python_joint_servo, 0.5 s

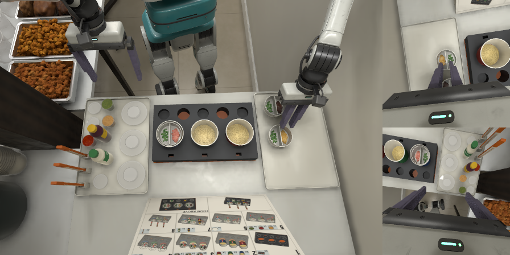R joints 139 67 -110 127 108 -96 73, 365 -291 238, 20 -5 -98, -27 -96 0, 128. L joints 104 35 -111 76 -83 63 -155, 638 206 108, 33 -10 -94, -27 -96 1, 20. Torso joints 358. Camera 762 -165 807, -29 7 -96, 30 95 -2
right.servo_j([2.418, 1.173, -1.919, 2.211, 1.888, -1.679, 1.274])
right.gripper.move(0.128)
left.servo_j([1.823, 0.603, -1.931, 1.332, -1.457, 1.096, -2.698])
left.gripper.move(0.020)
torso.move(0.358)

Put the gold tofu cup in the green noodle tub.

right.servo_j([2.417, 1.172, -1.920, 2.209, 1.887, -1.678, 1.273])
left.servo_j([1.796, 0.589, -1.936, 1.310, -1.471, 1.074, -2.699])
